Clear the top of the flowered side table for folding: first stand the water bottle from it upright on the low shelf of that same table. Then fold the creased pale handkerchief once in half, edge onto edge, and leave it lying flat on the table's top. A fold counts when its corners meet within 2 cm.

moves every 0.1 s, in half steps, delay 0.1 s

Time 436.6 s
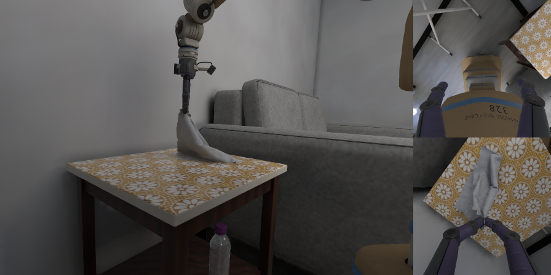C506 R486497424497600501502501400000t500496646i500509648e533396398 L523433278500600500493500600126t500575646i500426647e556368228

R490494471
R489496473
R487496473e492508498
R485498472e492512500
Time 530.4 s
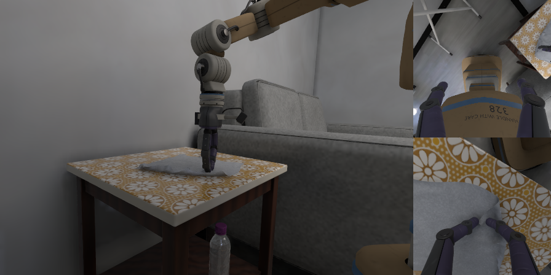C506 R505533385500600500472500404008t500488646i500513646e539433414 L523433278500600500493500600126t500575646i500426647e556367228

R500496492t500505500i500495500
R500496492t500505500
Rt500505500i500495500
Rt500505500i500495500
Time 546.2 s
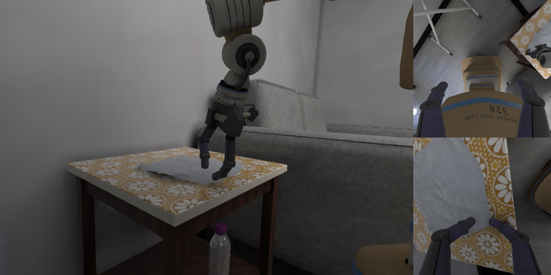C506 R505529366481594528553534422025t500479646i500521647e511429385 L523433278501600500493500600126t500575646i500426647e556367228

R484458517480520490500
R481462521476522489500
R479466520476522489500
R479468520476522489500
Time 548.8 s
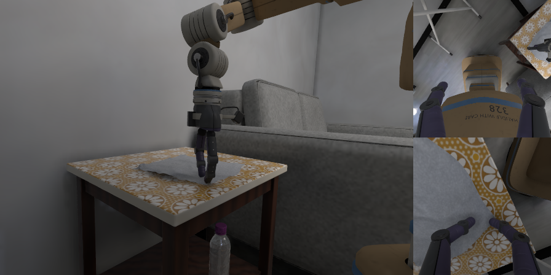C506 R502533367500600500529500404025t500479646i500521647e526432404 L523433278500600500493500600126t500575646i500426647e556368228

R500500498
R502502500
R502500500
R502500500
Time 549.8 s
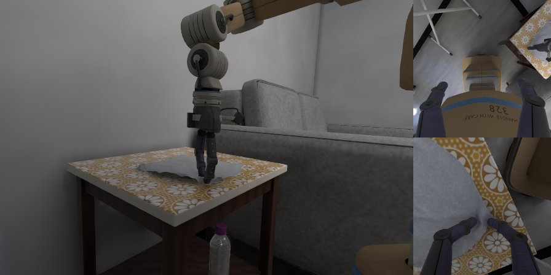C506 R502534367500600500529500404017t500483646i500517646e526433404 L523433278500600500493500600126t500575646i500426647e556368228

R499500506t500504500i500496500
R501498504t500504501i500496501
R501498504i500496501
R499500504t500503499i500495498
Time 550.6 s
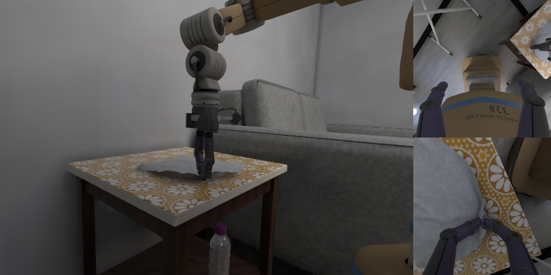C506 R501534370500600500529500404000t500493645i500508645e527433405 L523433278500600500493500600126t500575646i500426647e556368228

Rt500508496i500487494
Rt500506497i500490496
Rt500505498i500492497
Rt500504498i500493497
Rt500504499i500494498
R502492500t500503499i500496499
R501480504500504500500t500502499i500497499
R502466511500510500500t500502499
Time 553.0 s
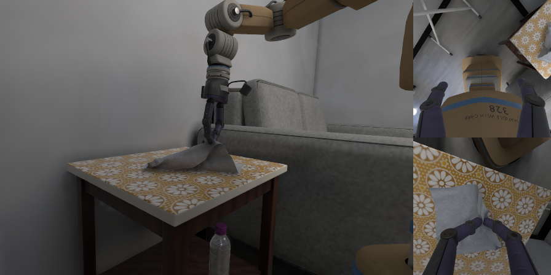C506 R506516389494599489454487412000t500492646i500509646e555432420 L523433278501600500493500600126t500575646i500426647e556368228

hold
Ri500499500
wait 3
R514498511495510503500
R528502522490522508500
R535504528490528510500
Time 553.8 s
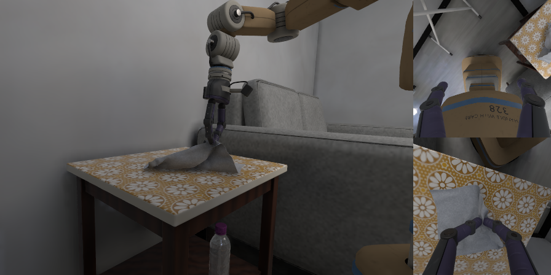C506 R509517391491599486448483416000t500492646i500509647e562434422 L523433278501600500493500600126t500575646i500426647e556368228

R535506528490530510500
R535506530487530512500e590534500
R537508530487530512500
R537512528487530512500
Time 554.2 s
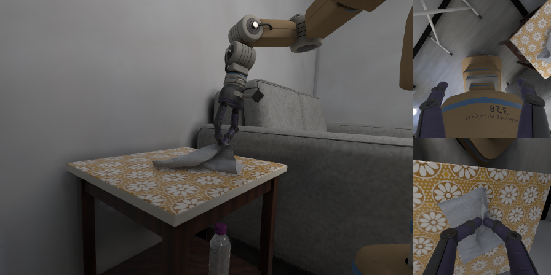C506 R515518397481596481435473429000t500492646i500509647e576438423 L523433278501600500493500600126t500575646i500426647e556368228

R537516528487530514500
R533522527487524516500
R532530525486520518500
R526532520488516518500e563534470
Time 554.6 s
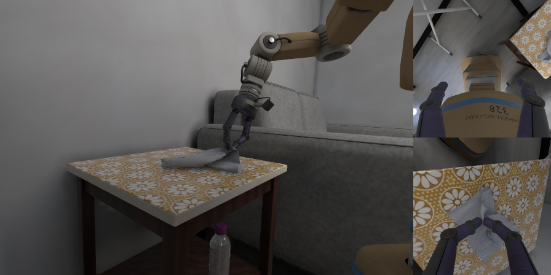C506 R521523402468592477426460446000t500492646i500509647e594445419 L523433278501600500493500600126t500575646i500426647e556368228

R521528515490512516500e548532473
R513516507494506509500e524520485
hold
hold
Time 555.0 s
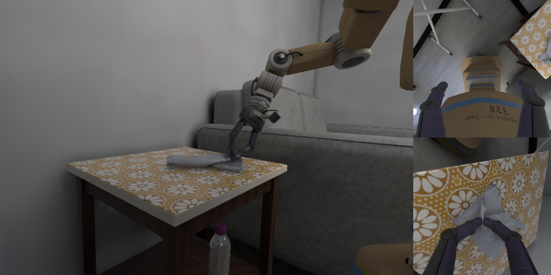C506 R525528405458587474426450454000t500492646i500509647e605450414 L523433278500600500493500600126t500575646i500426647e556368228

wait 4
R502496500
R503496505
R506496509
R510496512
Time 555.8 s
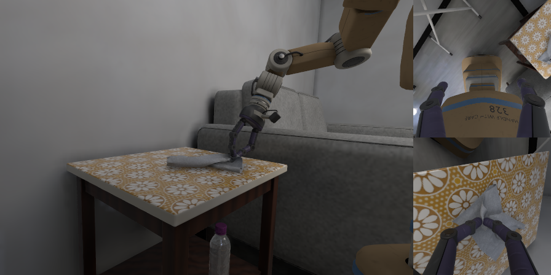C506 R525528406458587474426451454000t500492646i500509647e605450414 L523433278500600500493500600126t500575646i500426647e556368228

R509496514
R510496512
R508496512
R507496508
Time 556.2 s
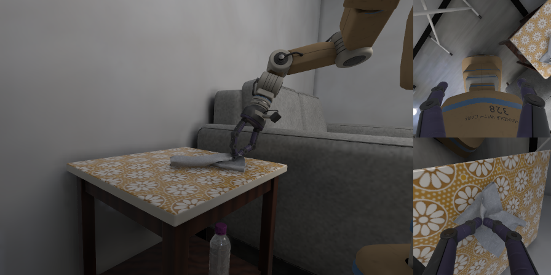C506 R527528409458587474426451454000t500492646i500509647e606449414 L523433278500600500493500600126t500575646i500426647e556368228

hold
hold
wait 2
R500490500
R500482500
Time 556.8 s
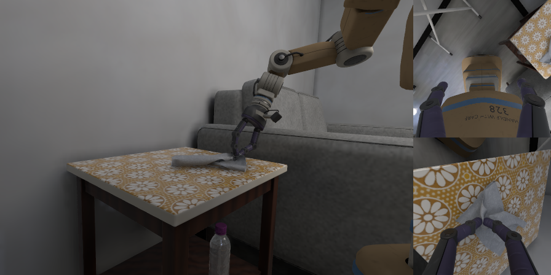C506 R527528410458587474426451454000t500492646i500509647e606449414 L523433278500600500493500600126t500575646i500426647e556368228

R500478500
R502480500
R502480502
R500480502
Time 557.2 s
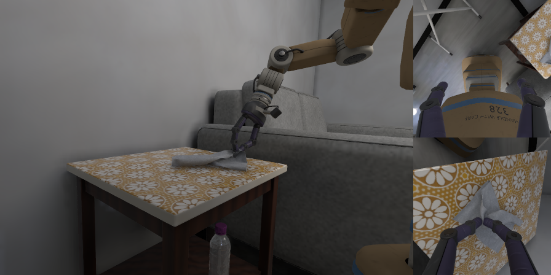C506 R527524410458587474426451454000t500492646i500509647e606447414 L523433278500600500493500600126t500575646i500426647e556368228

R500486500
hold
hold
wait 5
R506504501
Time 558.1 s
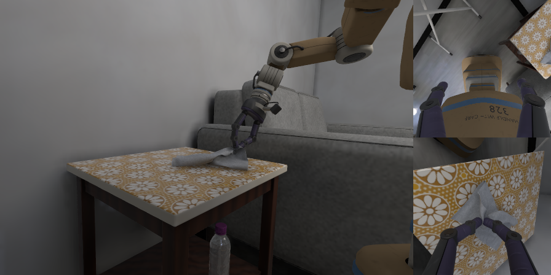C506 R527523410458587474426451454000t500492646i500509647e606447414 L523433278500600500493500600126t500575646i500426647e556368228

R507512504
R509516504
R510514502
R510514502
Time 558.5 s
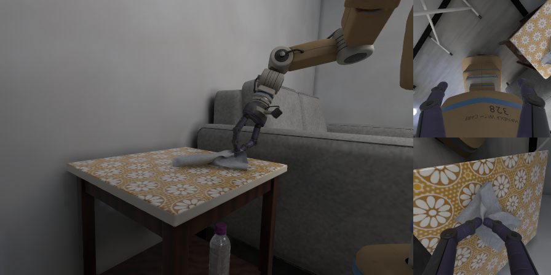C506 R528526411458587474426451454000t500492646i500509647e607447414 L523433278500600500493500600126t500575646i500426647e556368228

R509512504
R506506501
R502500498
hold
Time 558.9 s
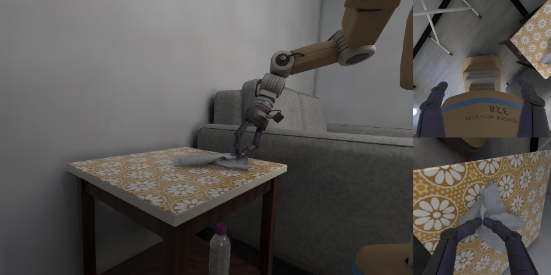C506 R530528412458587474426451454000t500492646i500509647e607448413 L523433278500600500493500600126t500575646i500426647e556368228

hold
Rt500499501i500501500
Rt500494501i500505500
Rt500489500i500510500
Rt500489500i500511500
hold
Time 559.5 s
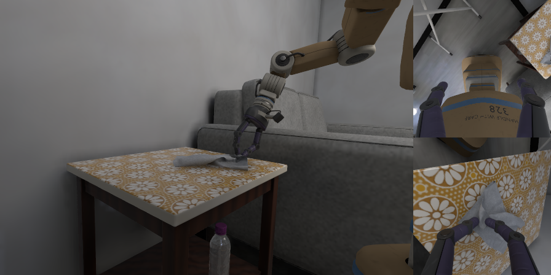C506 R530528412458587474426451454014t500484646i500515647e607448413 L523433278500600500493500600126t500575646i500426647e556368228

Ri500504500
hold
hold
R500486500502496498500e496504501
R500468498505490497500e488490510
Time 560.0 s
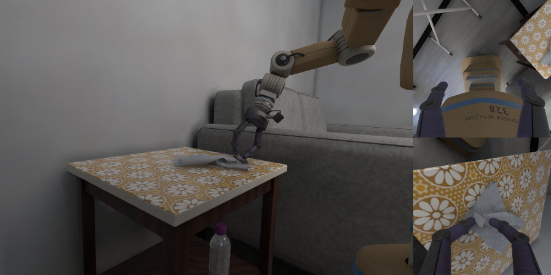C506 R530528412458587474426451454024t500479646i500520647e607448413 L523433278500600500493500600126t500575646i500426647e556368228

R493452496510482492500e474472519
R485444493515474489500e455464527
R473442490517470487500e438456534
R461444492517468485500e418446532
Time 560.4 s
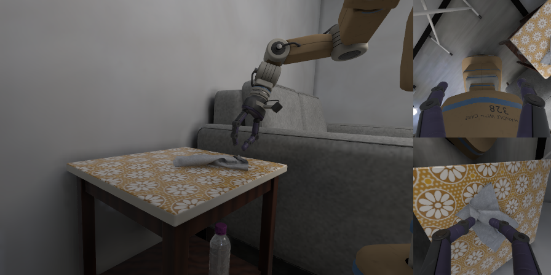C506 R527519411467591476431459440025t500479646i500520647e600441418 L523433278500600500493500600126t500575646i500426647e556368228

R448456495517468485500e400454530
R433466498515470485500
R424472502515472487500
R419476506515474489500
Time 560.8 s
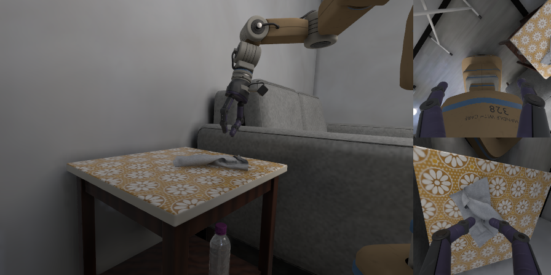C506 R516511411482597481443474422025t500479646i500520647e577434423 L523433278500600500493500600126t500575646i500426647e556368228

R422482504514476491500
R433486500512480490500e395484484 Le499504504
R442484504512482492500e412474480
R441476510513482495500e416466474
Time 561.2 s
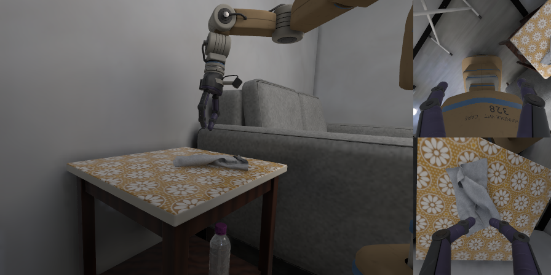C506 R502509411491599486454484412025t500479646i500520647e560432421 L523433278500600500493500600126t500575646i500426647e556368228

R447484507512484492500e419466469
R465490503507490495500
R485492501504496499500
hold
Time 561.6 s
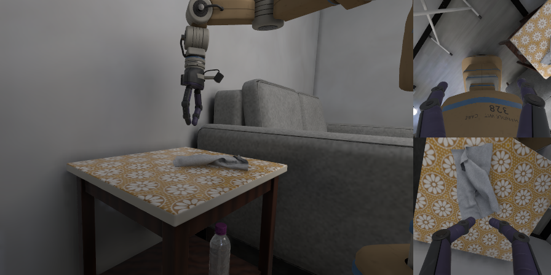C506 R491506414497600492464492407025t500479646i500520647e545426416 L523433278501600500493500600126t500575646i500426647e556368228

hold
hold
hold
R501500486500510500500t500492500i500508500
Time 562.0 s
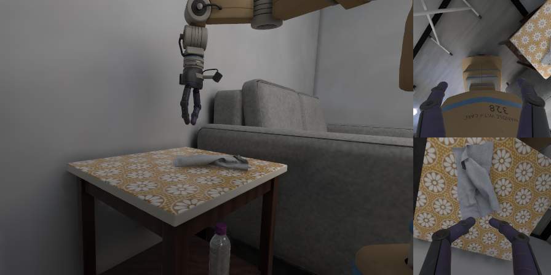C506 R491506414497600493464493407025t500479646i500520647e544425416 L523433278500600500493500600126t500575646i500426647e556368228

R499502473500522498500t500480500i500520500e493492496
R500504463502532498500t500479500i500521500
R501504457502536498500
R501506457500538498500
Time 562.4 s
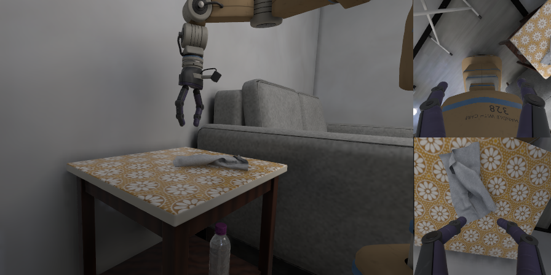C506 R491507408497600495449494414062t500460647i500539647e544425415 L523433278500600500493500600126t500575646i500426647e556368228

R499506457500538498500
R497508454500540498500
R497508456500538498500
R496510458500538498500
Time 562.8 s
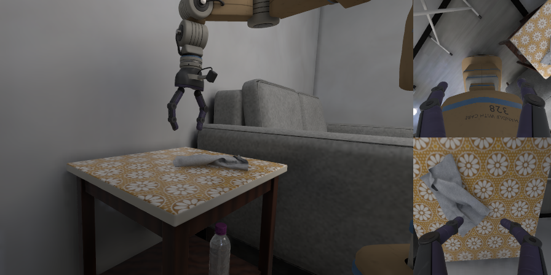C506 R490509399498600497427496432069t500457646i500543647e541425414 L523433278500600500493500600126t500575646i500426647e556368228

R498512459502540498500
R498514459502540498500
R498516459500538498500
R496520460500538498500
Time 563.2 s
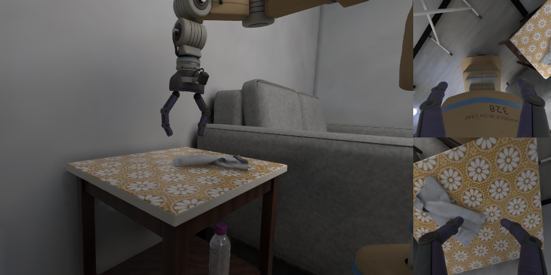C506 R489513391498600499411498455069t500457646i500543647e537426412 L523433278500600500493500600126t500575646i500426647e556368228

R495522464500538500500e473504484
R497522467500536498500
R498520469500534498500
R497518473502528500500
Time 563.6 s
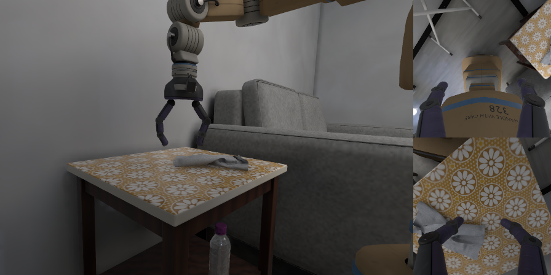C506 R488519383500600500401500483069t500457646i500543647e530428407 L523433278500600500493500600126t500575646i500426647e556368228

R498512479502520500500
R501506488500512500500
hold
hold
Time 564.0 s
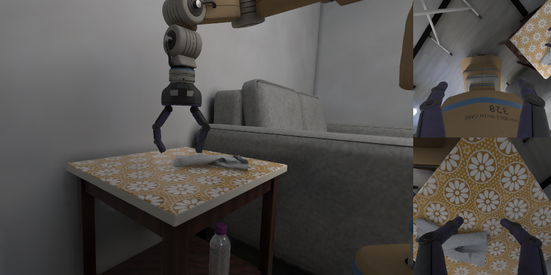C506 R487521380500600500400500493069t500457646i500543647e528429406 L523433278500600500493500600126t500575646i500426647e556368228

hold
R482494508500510500500
R461494520500520500500
R445496529500528500500
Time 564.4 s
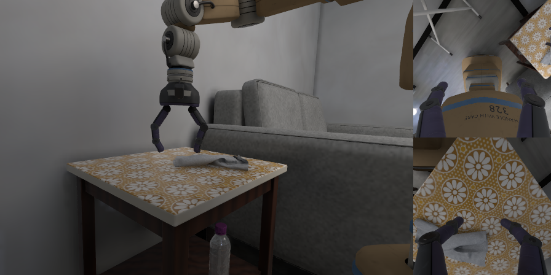C506 R485521382500600500400500498069t500457646i500543647e528429406 L523433278500600500493500600126t500575646i500426647e556368228

R444498533500530500500
R445500540502532502500
R450504545502534502500
R458506546502534502500
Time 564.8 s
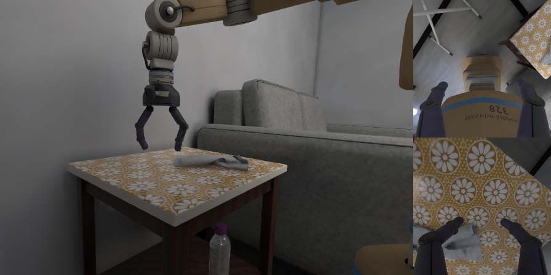C506 R473521390500600500402500520069t500457646i500543647e522430400 L523433278500600500493500600126t500575646i500426647e556368228

R464508546502530500500
R471508539502526502500
R482506529502520502500
R492502517
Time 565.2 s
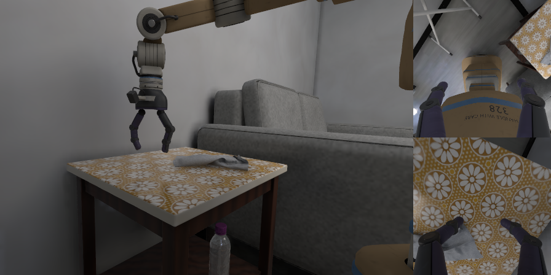C506 R465524398500600499409500541069t500457646i500543647e516433393 L523433278500600500493500600126t500575646i500426647e556368228

R497498505502504500500
hold
hold
hold
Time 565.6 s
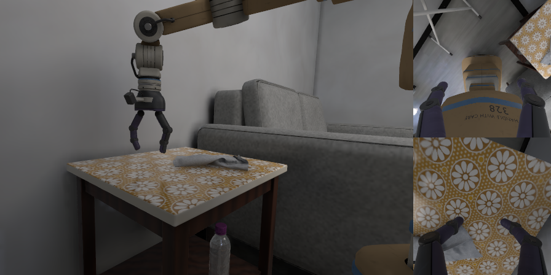C506 R464524400500600500410500544069t500457646i500543647e514435391 L523433278500600500493500600126t500575646i500426647e556368228

hold
R505496497
hold
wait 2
R507496504t500512500i500488500
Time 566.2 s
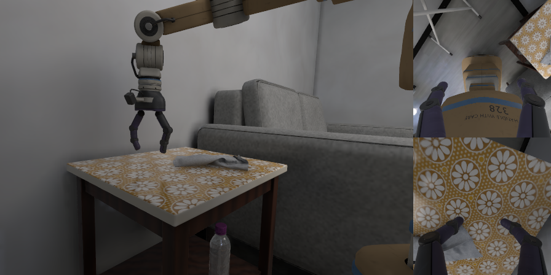C506 R464524400500600500410500544069t500457646i500543647e514434391 L523433278500600500493500600126t500575646i500426647e556368228

R510496510
R511496515t500512500i500488500
R509498516t500513500i500488500
R509498514t500503499i500498499
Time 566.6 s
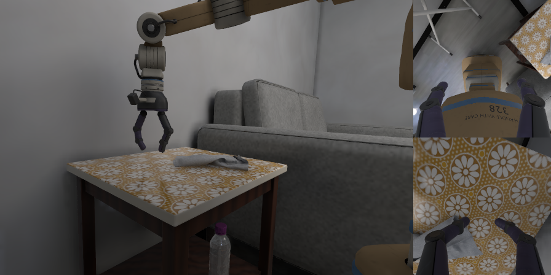C506 R466524403500600500410500543044t500470647i500531647e515434392 L523433278500600500493500600126t500575646i500426647e556368228

R510496512t500508497i500488497
R507496508t500504500i500495500
Ri500497501
R504496499t500500501i500499500
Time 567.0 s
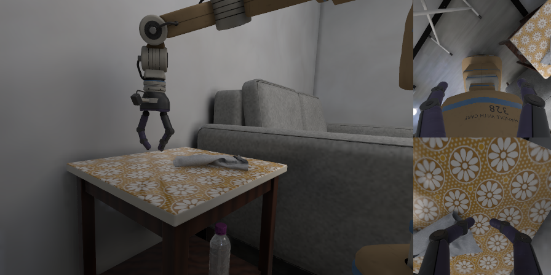C506 R467524405500600500410500543027t500479646i500522646e516435393 L523433278500600500493500600126t500575646i500426647e556368228

Rt500510497i500484495
Rt500501500i500499500
R505496497500498500500t500505499i500494499
R513498495499488494500t500495502i500507503
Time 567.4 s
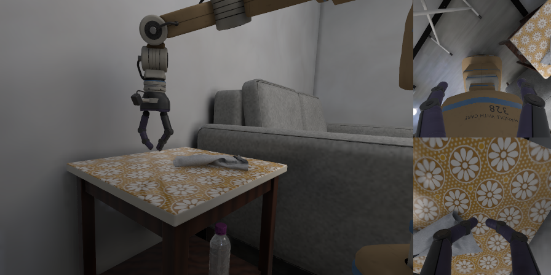C506 R467524405500600500410500543017t500483645i500516645e516435393 L523433278500600500493500600126t500575646i500426647e556368228

R524500495496476489500t500496501
R528500492495468485500e480502469
R530500492497466483500
R531500490497466483500
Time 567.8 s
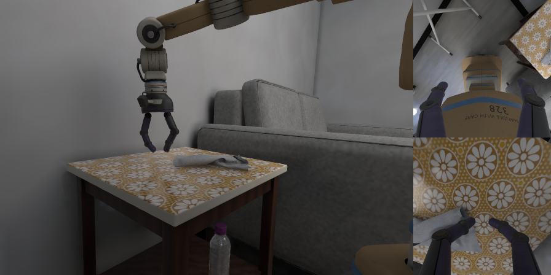C506 R471525404509600498404509527025t500479646i500520647e514435391 L523433278500600500493500600126t500575646i500426647e556368228

R535502491495466483500
R537508491497468483500
R537514491497470483500
R531520490498480489500
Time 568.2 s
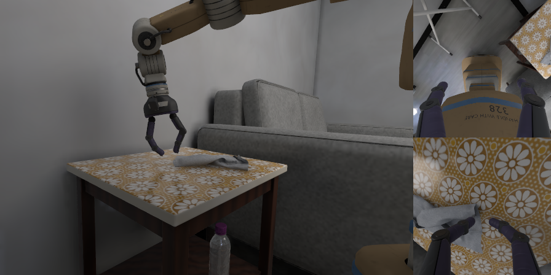C506 R478527403521598500402521502025t500479646i500520647e511436385 L523433278500600500493500600126t500575646i500426647e556368228

R524520493
R517512497
hold
hold
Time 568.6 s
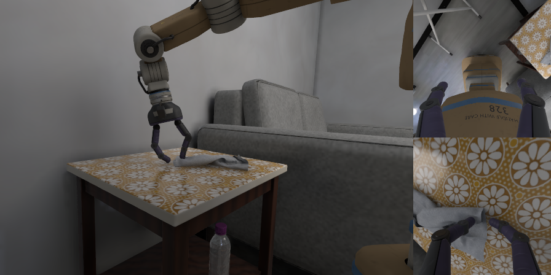C506 R481531402524597501403524496025t500479646i500520647e511438386 L523433278500600500493500600126t500575646i500426647e556368228

hold
R504492493
R504492489
R502496488
R502502490
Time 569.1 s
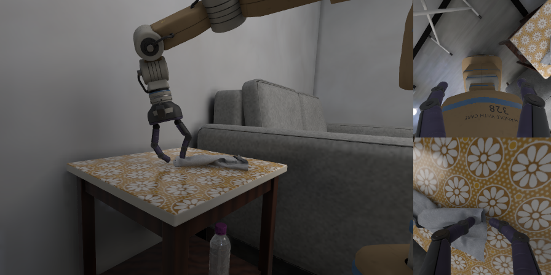C506 R481530401524597500403524496025t500479646i500520647e512437386 L523433278500600500493500600126t500575646i500426647e556368228

hold
R503500496
hold
hold
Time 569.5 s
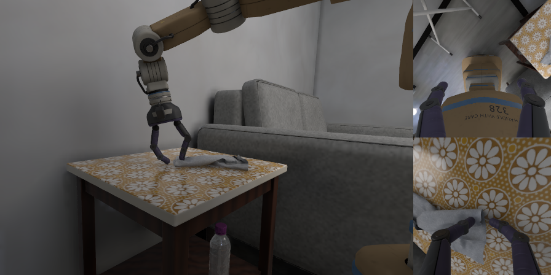C506 R481531400524597500403524496025t500479646i500520647e511438386 L523433278500600500493500600126t500575646i500426647e556368228

hold
R506494499t500505500i500494500
R509494498
R511494498t500503500i500498500
R511494498t500506498i500491497
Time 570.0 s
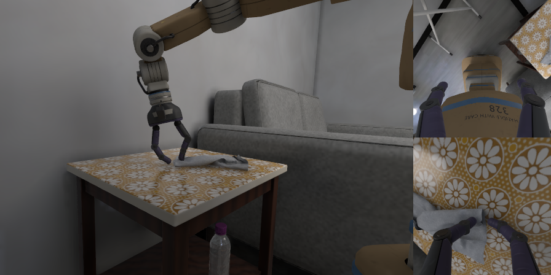C506 R482531400524597501403524496016t500483646i500516647e512437387 L523433278500600500493500600126t500575646i500426647e556368228

Rt500501500i500498500
Rt500504499i500493498
Rt500499501i500502501
hold
hold
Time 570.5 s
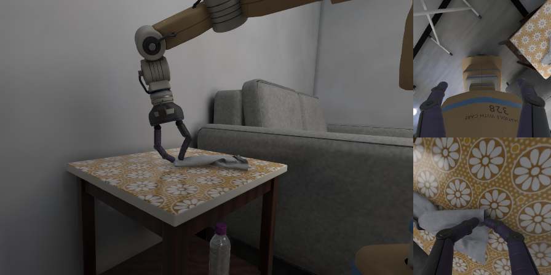C506 R482531400524597501403524497011t500485646i500513646e512437388 L523433278500600500493500600126t500575646i500426647e556368228

hold
R505488497i500501500
R505482497
R506480499
R508482500
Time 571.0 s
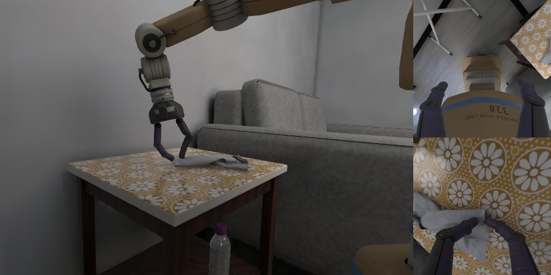C506 R483529400524597501403524496012t500485646i500514646e513435389 L523433278500600500493500600126t500575646i500426647e556368228

R506486499
hold
hold
hold
R511494498t500488500i500512500
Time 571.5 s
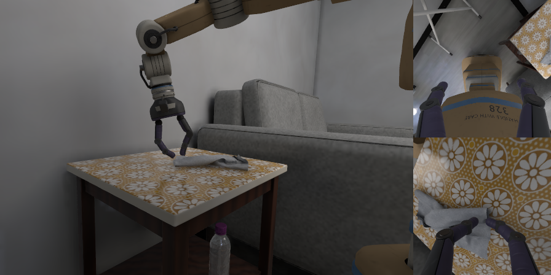C506 R483528400524597501403524497012t500485646i500514646e514434390 L523433278500600500493500600126t500575646i500426647e556368228

R516490499t500476500i500524500
R518488502t500470500i500533500
R518490500t500473500i500529500
R520492500
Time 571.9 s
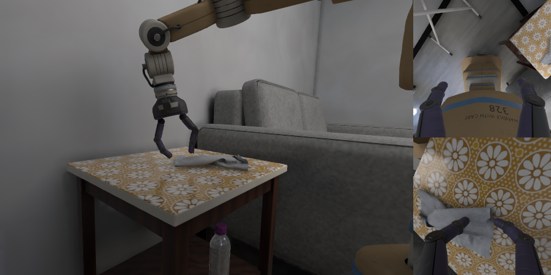C506 R485526401524597501403524497066t500458647i500540647e516432394 L523433278500600500493500600126t500575646i500426647e556368228

R520492500
R520494502
R518500500
R513506499
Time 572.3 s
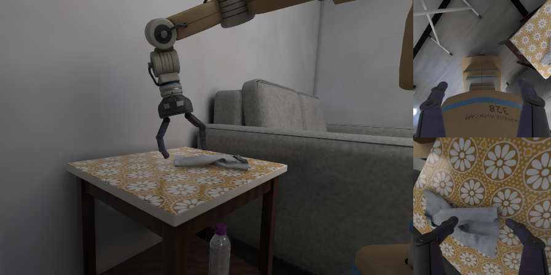C506 R489526401524597501403524497089t500447647i500553647e519431397 L523433278501600500493500600126t500575646i500426647e556368228

R508510500
R506512499
R504512499
R504506499
